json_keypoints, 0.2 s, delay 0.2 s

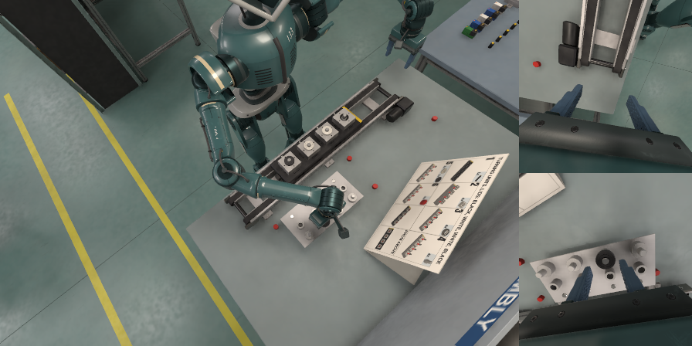R 579 -197 999, 0 0 -100, 0 -100 0, 49. L 320 430 1071, 0 0 -100, -100 0 0, 80. Base. Camera 682 -409 1943, -37 15 -92, 62 77 -13
{"right": {"points": [579.4, -197.5, 1118.6, 579.1, -163.0, 998.6, 578.8, -231.9, 998.6]}, "left": {"points": [319.8, 430.0, 1190.9, 270.1, 430.1, 1070.8, 370.0, 429.9, 1071.0]}, "base": [0.0, 0.0, 0.000]}

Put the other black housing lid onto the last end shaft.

{"right": {"points": [582.4, -198.3, 1114.4, 582.9, -163.8, 994.4, 582.6, -232.7, 994.4]}, "left": {"points": [319.6, 430.1, 1190.9, 270.0, 430.1, 1070.8, 369.8, 429.9, 1071.1]}}
